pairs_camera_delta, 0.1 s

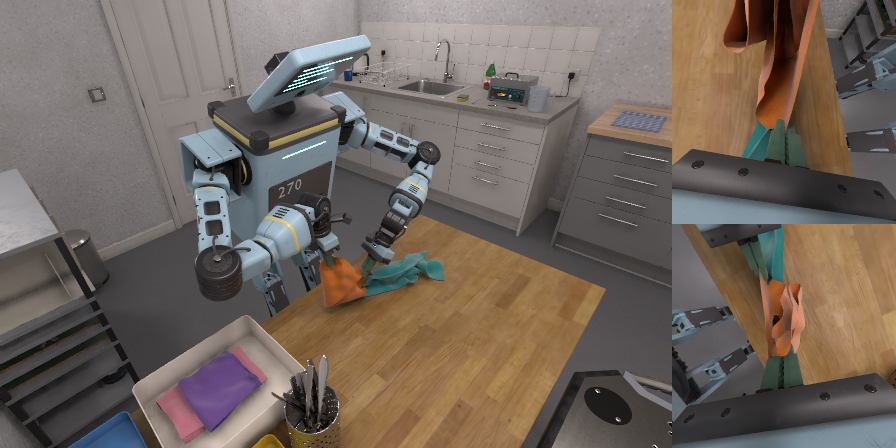R -22 114 1111, 18 77 61, 51 45 -73, 3. L 95 170 1258, -48 86 19, -51 -45 73, 2. Base. Camera 1651, -4 -84 -54

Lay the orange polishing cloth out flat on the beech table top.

R: position x=+0 y=-1 z=-1 rotation rx=+0.4 ry=+0.2 rz=+0.0 grip=-3 | L: position x=+0 y=-1 z=-1 rotation rx=-0.3 ry=+0.5 rz=-0.3 grip=-2 | base forward=+0 left=+0 turn_left=+0.0
